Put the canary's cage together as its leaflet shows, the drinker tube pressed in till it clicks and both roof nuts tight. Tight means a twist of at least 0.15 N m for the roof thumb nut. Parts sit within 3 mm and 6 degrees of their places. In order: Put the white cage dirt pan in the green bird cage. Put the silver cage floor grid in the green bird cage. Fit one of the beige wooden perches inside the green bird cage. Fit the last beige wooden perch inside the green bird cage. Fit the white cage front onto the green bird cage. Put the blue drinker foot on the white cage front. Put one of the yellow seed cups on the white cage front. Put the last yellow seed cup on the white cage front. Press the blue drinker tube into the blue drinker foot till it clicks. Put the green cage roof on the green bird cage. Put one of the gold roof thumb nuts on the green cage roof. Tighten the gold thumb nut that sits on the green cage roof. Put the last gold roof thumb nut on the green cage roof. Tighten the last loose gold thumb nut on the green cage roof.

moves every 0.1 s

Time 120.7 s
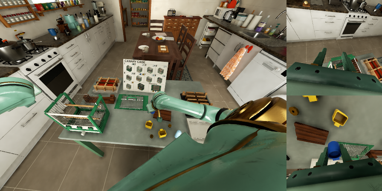C547 R513644349487593534406499467035e589594308 L361583324427557538547500588049e378548236 E467547

B508563470
B508565469
B508566468
B509567468
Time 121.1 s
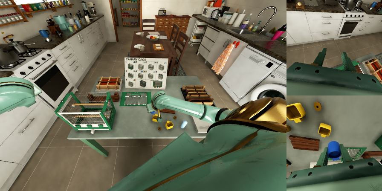C547 R513644349487593534406499467035e590594308 L361583324427557538547500588049e378548236 E467547

B509568468
B508568468
B508567468
B508565469
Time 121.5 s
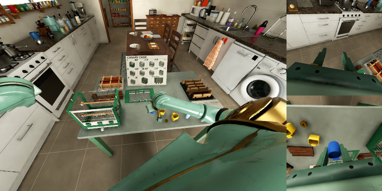C547 R513644349487593534406499467035e590594308 L361583324427557538547500588049e378548237 E467547

B508563470
B508561471
B507558472
B507555473
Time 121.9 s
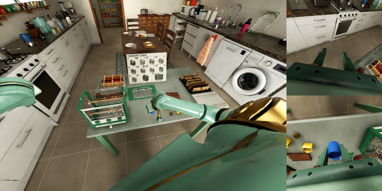C547 R513644349487593534406499467035e589594307 L362583324428557538547500588049e378548236 E467547

B506551475
B506547478
B505542480
B504537482
